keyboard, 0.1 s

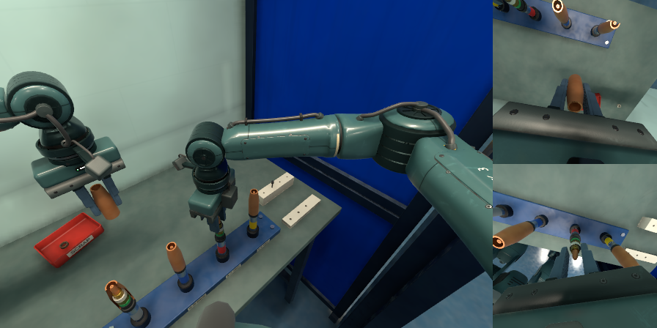R -64 419 303, 0 100 0, 35 0 94, 24. L -269 330 280, 0 100 1, -75 1 -66, 27. Base. Camera 597, 0 64 77, 100 0 0

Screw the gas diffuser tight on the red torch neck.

L> x13
